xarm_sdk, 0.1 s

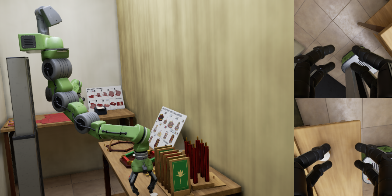R 391 -566 54, 0 0 -100, -99 10 0, 43, tips 19 -30 147, 18 30 146, -18 30 147, -18 -30 146. L 223 591 201, -1 0 -100, 71 -71 0, 30, tips 18 23 147, 18 -23 147, -18 -23 147, -18 23 147. Base. Camera 54 -1760 642, 30 94 -14, 95 -31 -6
right.set_servo_cartesian([391.3, -566.5, 54.2, 179.9, 0.0, -95.8])
right.set_gripper_position(293)
right.move_thumb(18.6, -29.7, 146.6)
right.move_index(18.4, 29.8, 146.2)
right.move_middle(-18.4, 29.9, 146.6)
right.move_ring(-18.4, -29.9, 146.2)
left.set_servo_cartesian([222.6, 590.9, 201.1, -179.9, 0.3, 44.9])
left.set_gripper_position(202)
left.move_thumb(18.4, 23.1, 146.9)
left.move_index(18.4, -22.8, 146.6)
left.move_middle(-18.4, -22.8, 146.6)
left.move_ring(-18.4, 22.8, 146.6)
base.move(0.0, 0.0, 0.0)

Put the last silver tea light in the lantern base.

right.set_servo_cartesian([407.4, -561.6, 60.6, 179.9, 0.0, -108.8])
right.set_gripper_position(292)
right.move_thumb(18.5, -29.7, 146.7)
right.move_index(18.4, 29.7, 146.0)
right.move_middle(-18.4, 29.6, 146.4)
right.move_ring(-18.4, -29.8, 146.2)
left.set_servo_cartesian([222.8, 590.7, 201.1, -179.9, 0.3, 44.9])
left.set_gripper_position(203)
left.move_thumb(18.4, 23.0, 147.1)
left.move_index(18.4, -23.2, 146.3)
left.move_middle(-18.4, -23.2, 146.3)
left.move_ring(-18.4, 23.2, 146.3)
base.move(0.0, 0.1, 0.0)
